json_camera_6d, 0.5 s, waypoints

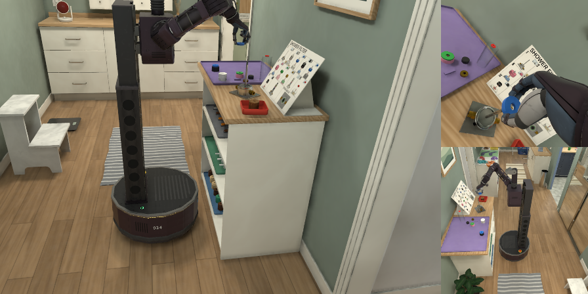R 97 -522 1731, -5 89 46, 92 -14 36, 32, tips 12 17 105, 20 60 105, 6 64 105, -9 36 47, -18 35 43. Base. Camera 1463, 5 -88 -46
{"arm": {"position": [0.097, -0.522, 1.731], "rotation": [-0.389, -0.440, 0.810, 0.920, -0.142, 0.365], "gripper": 0.032, "thumb": [0.012, 0.017, 0.105], "index": [0.020, 0.060, 0.105], "middle": [0.006, 0.064, 0.105], "ring": [-0.009, 0.036, 0.047], "little": [-0.018, 0.035, 0.043]}, "base": [0.000, 0.000, 0.000]}

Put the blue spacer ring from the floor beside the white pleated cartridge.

{"arm": {"position": [0.097, -0.522, 1.730], "rotation": [-0.389, -0.441, 0.809, 0.920, -0.143, 0.365], "gripper": 0.017, "thumb": [0.013, 0.026, 0.103], "index": [0.019, 0.055, 0.104], "middle": [0.006, 0.059, 0.104], "ring": [-0.009, 0.036, 0.047], "little": [-0.018, 0.034, 0.044]}, "base": [-0.001, 0.003, 0.017]}
